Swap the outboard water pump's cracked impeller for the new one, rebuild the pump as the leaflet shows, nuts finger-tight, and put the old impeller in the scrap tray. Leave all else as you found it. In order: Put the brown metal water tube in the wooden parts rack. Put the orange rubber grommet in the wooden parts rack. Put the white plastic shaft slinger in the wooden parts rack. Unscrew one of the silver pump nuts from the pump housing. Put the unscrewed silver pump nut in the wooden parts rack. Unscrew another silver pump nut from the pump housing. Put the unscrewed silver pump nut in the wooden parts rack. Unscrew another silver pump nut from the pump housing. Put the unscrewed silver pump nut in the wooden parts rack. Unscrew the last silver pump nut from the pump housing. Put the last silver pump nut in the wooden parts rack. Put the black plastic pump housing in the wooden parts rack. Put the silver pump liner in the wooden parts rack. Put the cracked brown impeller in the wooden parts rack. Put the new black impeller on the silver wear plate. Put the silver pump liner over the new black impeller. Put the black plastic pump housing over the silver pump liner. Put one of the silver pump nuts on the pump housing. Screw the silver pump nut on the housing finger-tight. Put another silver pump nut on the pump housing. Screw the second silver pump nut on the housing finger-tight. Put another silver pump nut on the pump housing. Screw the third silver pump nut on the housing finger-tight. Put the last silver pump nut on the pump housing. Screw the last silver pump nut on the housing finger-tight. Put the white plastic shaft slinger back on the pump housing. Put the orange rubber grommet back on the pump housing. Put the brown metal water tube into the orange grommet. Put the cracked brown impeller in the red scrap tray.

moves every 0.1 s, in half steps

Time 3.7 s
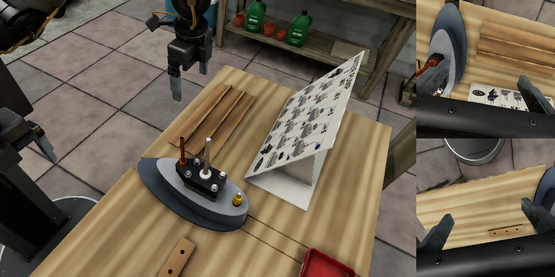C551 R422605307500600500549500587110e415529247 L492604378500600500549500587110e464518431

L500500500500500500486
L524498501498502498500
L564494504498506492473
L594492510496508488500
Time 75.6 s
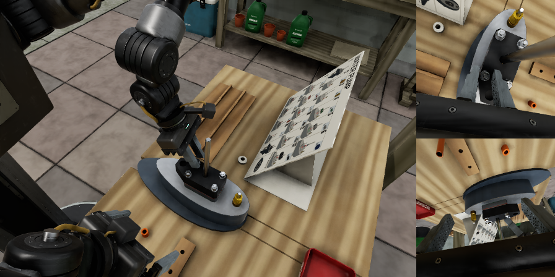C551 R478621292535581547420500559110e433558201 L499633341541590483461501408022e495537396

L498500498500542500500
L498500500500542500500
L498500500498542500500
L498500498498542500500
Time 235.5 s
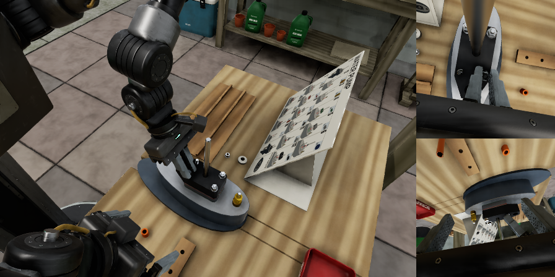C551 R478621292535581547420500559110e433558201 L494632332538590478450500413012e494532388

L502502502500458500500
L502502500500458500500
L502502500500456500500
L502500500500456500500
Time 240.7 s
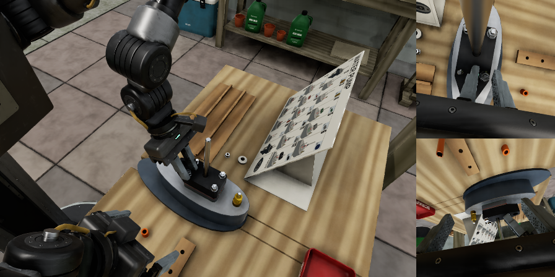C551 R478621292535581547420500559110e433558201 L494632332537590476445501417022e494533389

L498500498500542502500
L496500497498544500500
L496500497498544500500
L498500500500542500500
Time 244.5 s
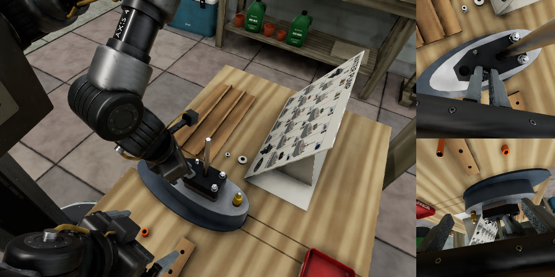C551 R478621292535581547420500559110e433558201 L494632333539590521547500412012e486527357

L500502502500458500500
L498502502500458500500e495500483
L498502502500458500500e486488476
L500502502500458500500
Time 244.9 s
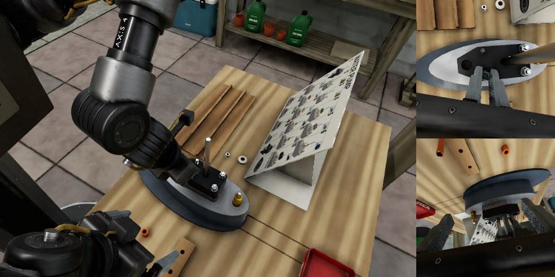C551 R478621292535581547420500559110e433558201 L494632334531590532571500430012e485527353

L500502502498458500500e496500487
L498502502498458500500
L498502500500468500500
L500502500500484500500
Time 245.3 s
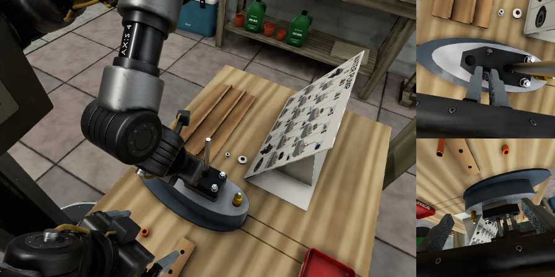C551 R478621292535581547420500559110e433558201 L493632334522590539587500450012e484528351

hold
L500502500
hold
L500502500500500500515
L500502500500500500510
hold
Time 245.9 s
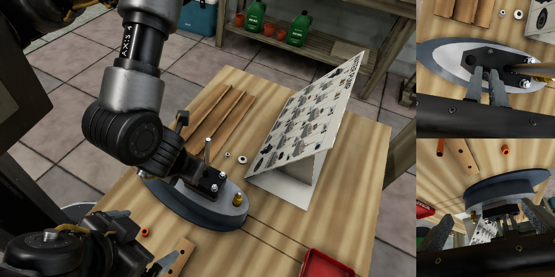C551 R478621292535581547420500559110e433558201 L493632334521590539588500452012e484528351

hold
L500500500500504500500
L500498500500518500500
L502498498498534500500
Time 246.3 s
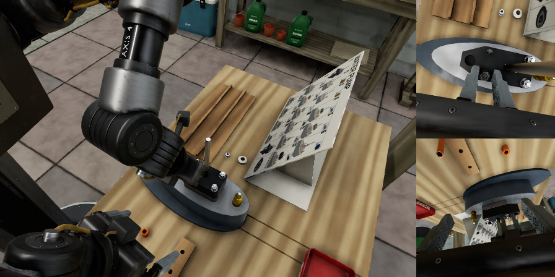C551 R478621292535581547420500559110e433558201 L494632334523590538585500447022e484528351

L502498498498542500500
L502500500500542500500
L502500500500542500500
L500500500500542500500
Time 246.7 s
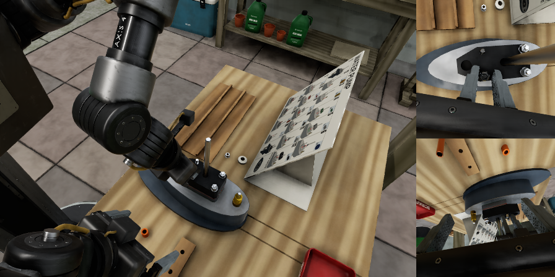C551 R478621292535581547420500559110e433558201 L494632334533590529566500425022e484526353

L500500498500542500500e498488512
L500500498500542500500
L500498498500542500500
L500498498500542500500
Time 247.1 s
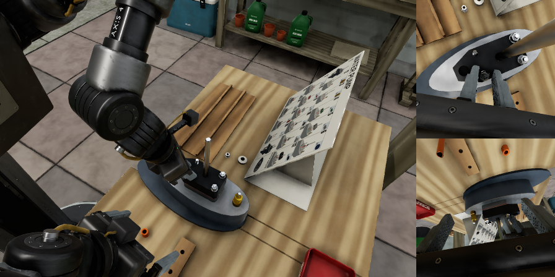C551 R478621292535581548420500559110e433558201 L494632333540590518541500409022e484524356

L500500500500542500500
L500502500500542500500
L500502498500542500500
L503500496500542500500
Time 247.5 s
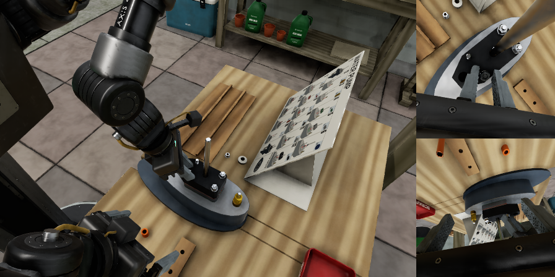C551 R478621292535581547420500559110e433558201 L494632333544590505512500401022e486524362

L502500498500542500500e524522554
L500500500500542500500
L500500502500542500500
L498500500500542500500
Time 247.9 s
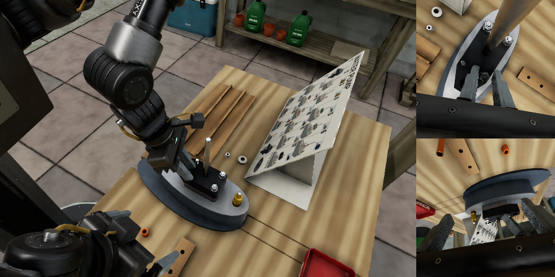C551 R478621292535581547420500559110e433558201 L494632333543590492482500402022e491528373

L498500498500542500500
L496500497500542500500
L498500498498542500500
L498500498498542500500
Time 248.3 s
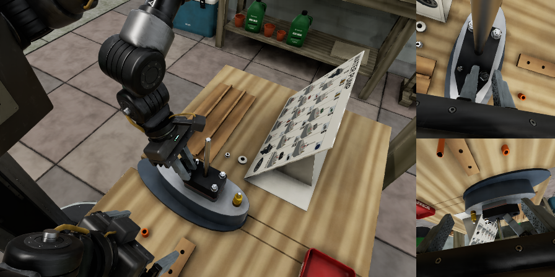C551 R478621292535581548420500559110e433558201 L494632332539590480454500411022e493532386

L498500500500542502500
L498500500500542500500
L498500498500542500500e500524567
L498500498500542500500
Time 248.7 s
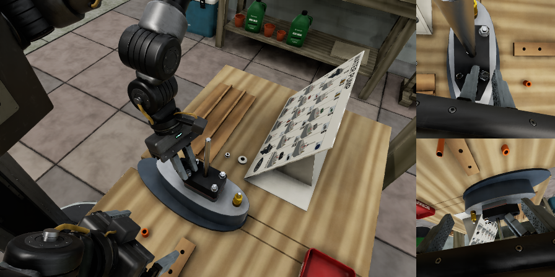C551 R478621292535581547420500559110e433558201 L494633332532590470430500428022e494537400

L500498498500542500500
L498498500498540500500
L498498500498526500500
hold
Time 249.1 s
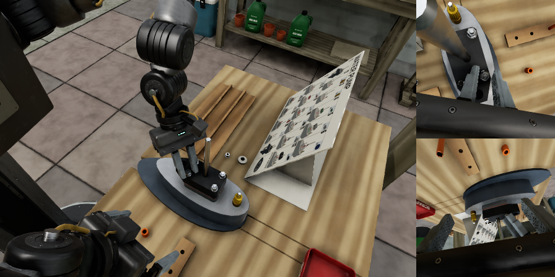C551 R478621292535581547420500559110e433558201 L493632332523590462414500449022e494542410

L500498498500502500500
hold
hold
L500500502500500500478
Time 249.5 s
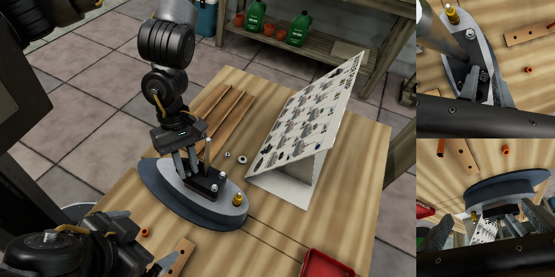C551 R478621291535581547420500559110e433558201 L493632331523590462414500449022e494542411

hold
hold
hold
hold
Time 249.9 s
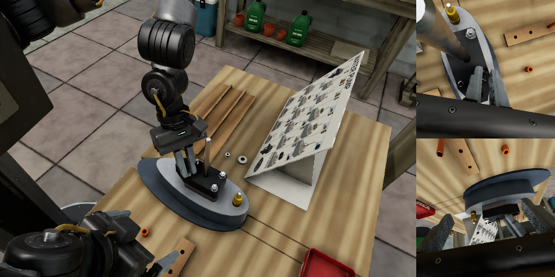C551 R478621292535581547420500559110e433558201 L493632332522590462414500449012e494542411

hold
L500500500500490500500
L502500500500474500500
L502500500500462500500e504474450
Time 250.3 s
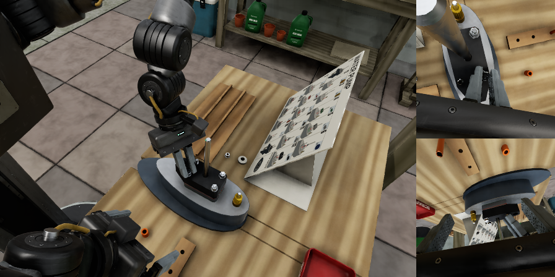C551 R478621292535581547420500559110e433558201 L494632332527590465420500440012e494541408

L502500500500460500500
L502500500500458500500
L502500500500458500500
L502500500500458500500
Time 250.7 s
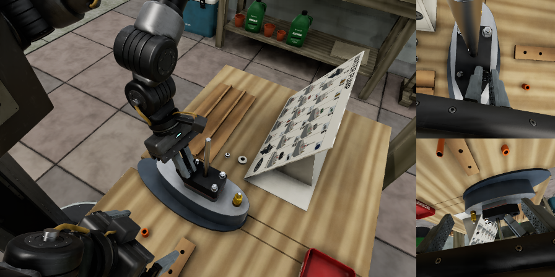C551 R478621292535581547420500559110e433558201 L494632332536590474441500419012e494535395

L502500500500458500500
L502500500500458500500
L502502500500458500500e489474427
L502502500500458500500
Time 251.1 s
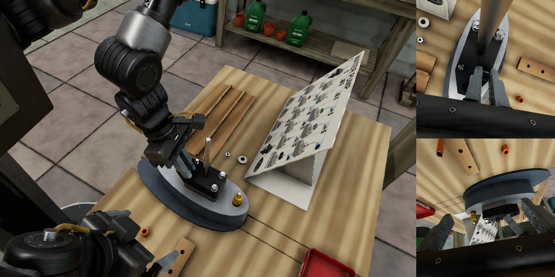C551 R478621292535581547420500559110e433558201 L494632332542590486467500405012e493530381

L502502500500458500500
L500502502500458500500
L500502502500456500500
L500502502500458500500
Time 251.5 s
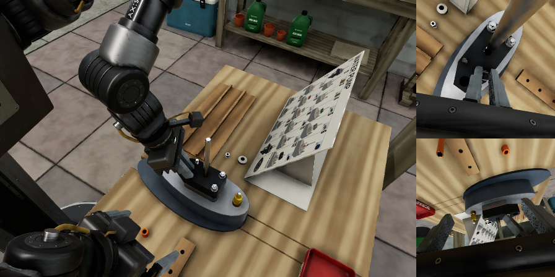C551 R478621292535581547420500559110e433558201 L494632333544590499497500400012e489527369

L500502502500458500500
L500502502500458502500
L500502502500458502500
L500502502500458500500
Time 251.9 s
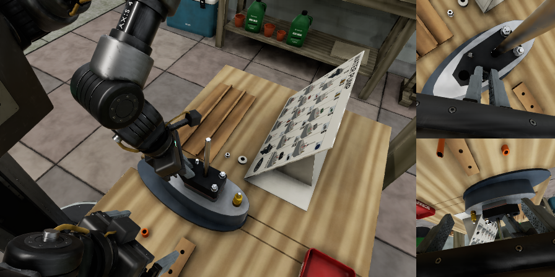C551 R478621292535581547420500559110e433558201 L494632333542590512526500404012e487527361

L500502502500458500500e490500470
L500502502500458500500
L500502502500458500500
L500502500500458500500
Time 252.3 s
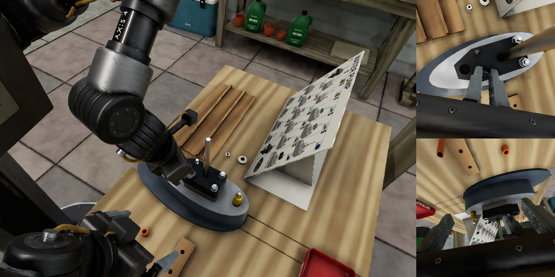C551 R478621292535581547420500559110e433558201 L494632333537590524554500416012e486527356

L500502500498458500500
L500502502498458500500
L498502502500458500500e491494480
L498502502500458500500e486488476
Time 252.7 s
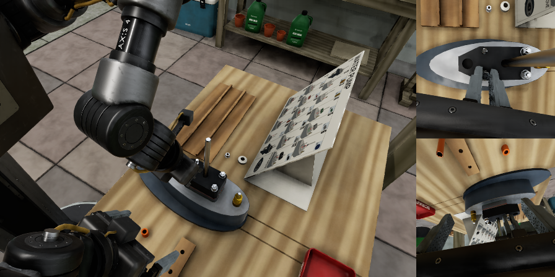C551 R478621292535581547420500559110e433558201 L494632334528590534577500436012e485528353

L498504500500460500500
L498504500500468500500
hold
hold
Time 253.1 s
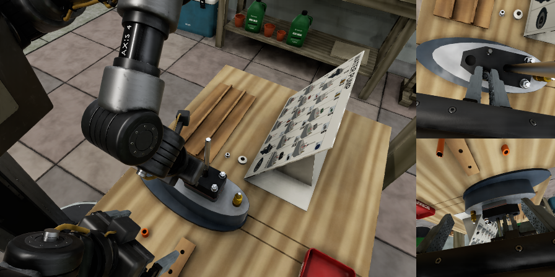C551 R478621292535581547420500559110e433558201 L493632334522590539587500451012e484528351

L500504500498500500500
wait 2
L500504500500502502514
L500504500500502502510
hold
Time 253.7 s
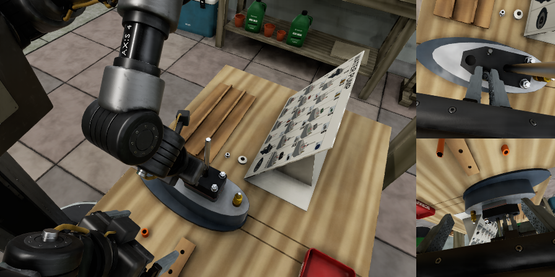C551 R478621292535581547420500559110e433558201 L493632334521590538587500451019e484528351

hold
L500500500500504500500
L500498498500516500500
L502498498500532500500
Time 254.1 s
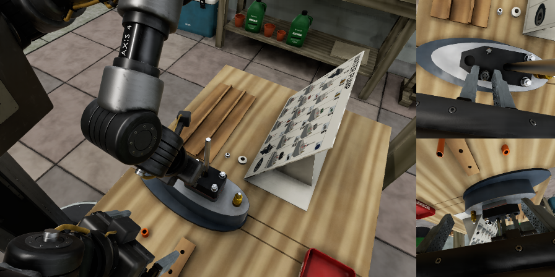C551 R478621292535581547420500559110e433558201 L494633333524590537583500445022e484528351

L502500498498540500500
L502500500500542500500
L500500500500542500500e495486507
L500498500500542500500
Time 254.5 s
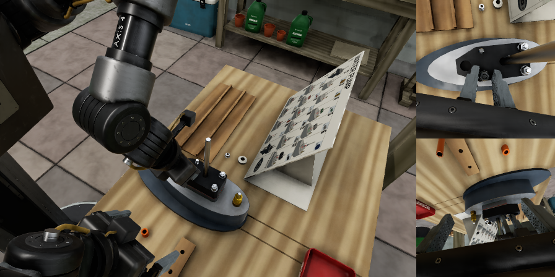C551 R478621292535581547420500559110e433558201 L494633333534590528563500423022e484526352

L500498498500544500500
L500498498500542500500
L502500500500542500500
L502498500500542500500
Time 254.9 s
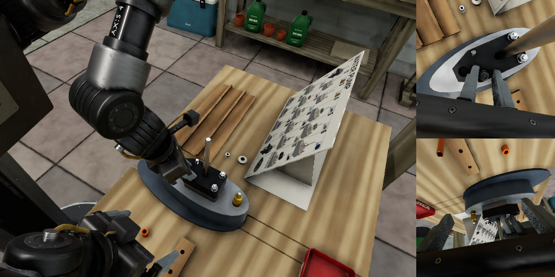C551 R478621292535581547420500559110e433558201 L494632333540590517538500407022e484524356

L502498500500542500500
L500500498498542500500e506494527
L500500498498542500500e513502534
L498498500500542500500e523518550
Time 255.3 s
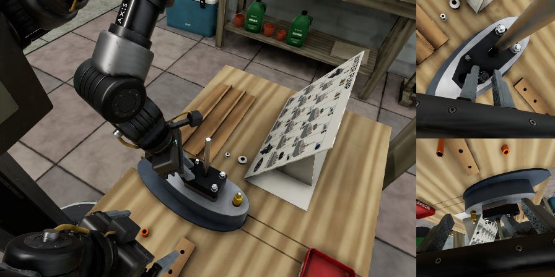C551 R478621292535581548420500559110e433558201 L494632333544590504508500400022e486523362

L498500500500542500500
L500502500500542500500
L500500498500542500500
L501500496500542500500
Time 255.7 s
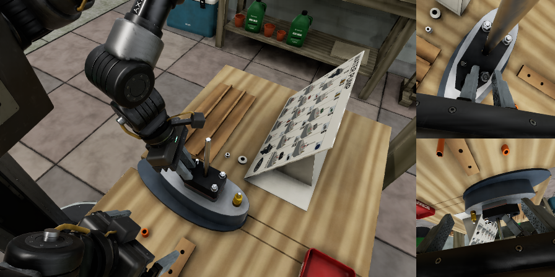C551 R478621292535581547420500559110e433558201 L494632333543590491479500402022e490527372

L499500496500542500500
L498500500500542500500
L498500500498542500500
L500500500498542500500
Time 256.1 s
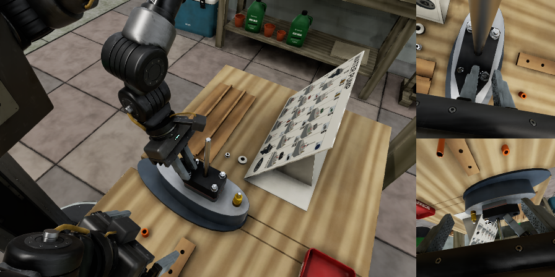C551 R478621292535581547420500559110e433558201 L494632332538590478451500413022e493531386

L498500498500542500500
L498502498500542500500
L498500498500544500500
L500502500500542500500e498524568
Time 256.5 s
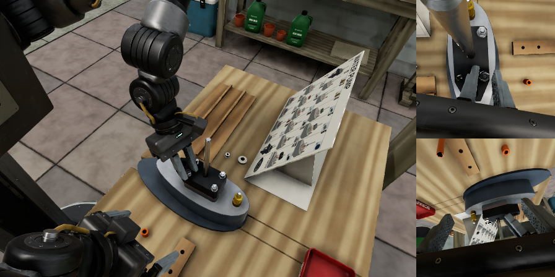C551 R478621292535581547420500559110e433558201 L494632332530590468427500431022e494537400

L500500500500542500500
L500500498500540500500
L498498498500526500500
hold
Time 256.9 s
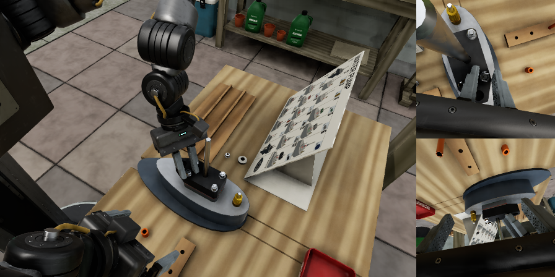C551 R478621292535581547420500559110e433558201 L494632332523590463414500449022e493541410

hold
hold
L500500502500500500478
hold
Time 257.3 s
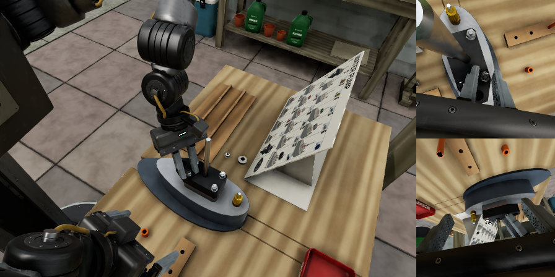C551 R478621292535581547420500559110e433558201 L494632332523590463414500449017e493541410

hold
hold
L502502500500500500500
hold
L502502500500490500500
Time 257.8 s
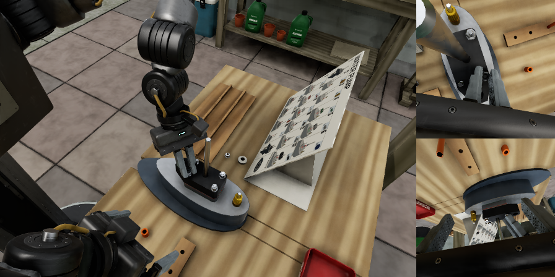C551 R478621292535581547420500559110e433558201 L494632332523590462414500449012e493541411

L502502500500474500500
L502504500500462500500
L502504500500458500500
L502504500500458500500e502472432
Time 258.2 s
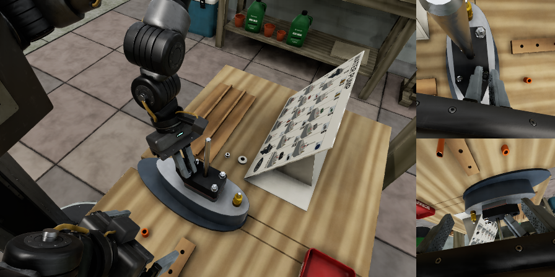C551 R478621292535581547420500559110e433558201 L494632332532590469430500429012e494538402

L500504502500458500500
L500504502500458500500
L502504502500456502500
L502504502500456502500
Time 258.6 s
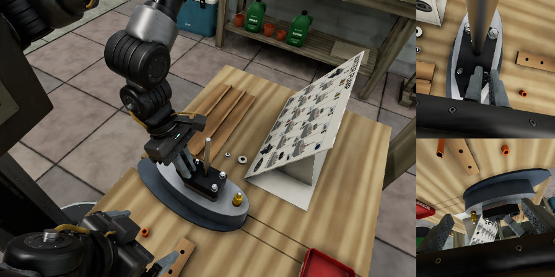C551 R478621292535581547420500559110e433558201 L494632332539590479454500411012e493532388

L502504502502458500500
L501504504502458500500
L500502502500456500500e486480431
L500502502500456500500
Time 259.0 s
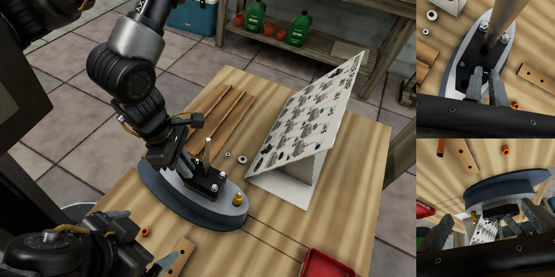C551 R478621292535581547420500559110e433558201 L494632332543590492482500402012e491528375

L500502502500456500500
L500502502500458500500
L500502502500458500500
L500502502500458500500
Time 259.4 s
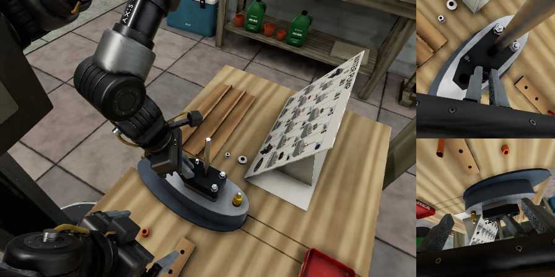C551 R478621292535581547420500559110e433558201 L494632333544590505512500401012e488526364

L500502502500456502500
L500502502500458500500e488498470
L500502502500458500500
L500502502500458500500
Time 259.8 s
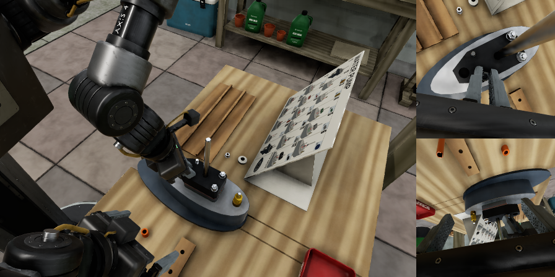C551 R478621292535581547420500559110e433558201 L494632333540590518540500409012e486526358

L500502502498456500500
L500502502498456500500
L500502500500458500500
L500502500500458500500
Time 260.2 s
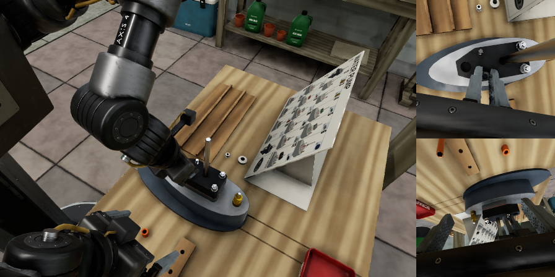C551 R478621292535581547420500559110e433558201 L494632334533590529565501424012e485528355

L502500500500458500500e496502483
L500500500498458500500e487488478
L500500500498458498500
L500502500500466498500
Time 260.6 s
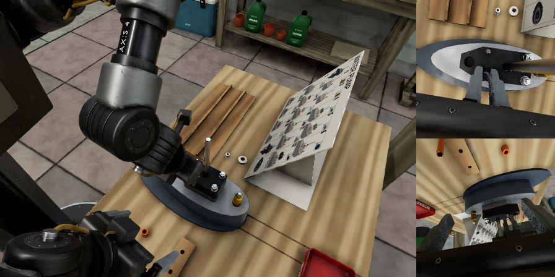C551 R478621292535581547420500559110e433558201 L494632334523590537585500447012e484527351

L500502500500482500500
hold
hold
L502502498498500500515
L502502498498500500510
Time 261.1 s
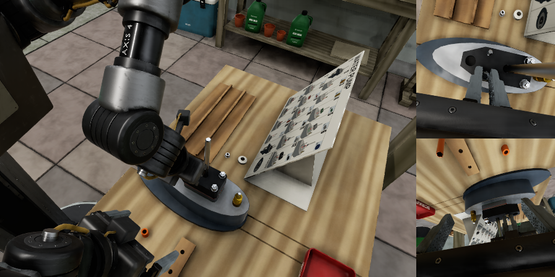C551 R478621292535581547420500559110e433558201 L494632334521590539587500451012e484528351

hold
L500500500
L498498500500504500500
L498498500500518500500e492490497
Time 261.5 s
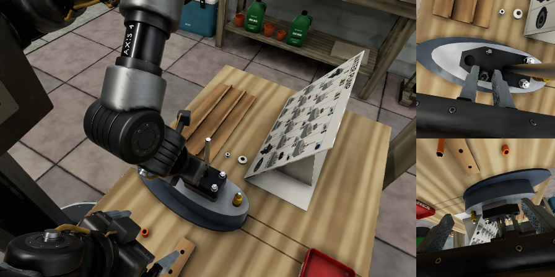C551 R478621292535581547420500559110e433558201 L494632334522590538587500450022e484528351

L500500498500532500500
L502500498500540500500
L502500500500542500500
L502500500500542500500
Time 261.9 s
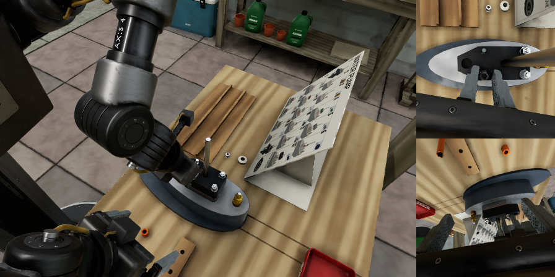C551 R478621292535581547420500559110e433558201 L494632333530590531572500430022e483525352

L500500500500542500500
L500500498500542500500
L498500498500542500500
L500500498500542500500e502490516
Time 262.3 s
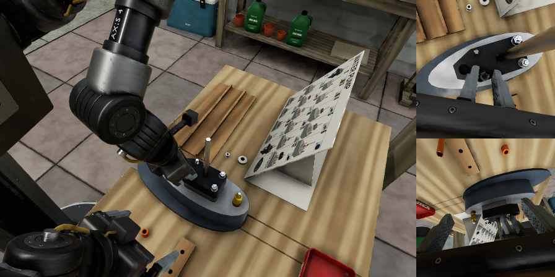C551 R478621292535581547420500559110e433558201 L494632333538590521548500412022e484524355

L502500498500542500500
L502498500500542500500
L500500498500542500500e517508537
L500500498498542500500e525520548
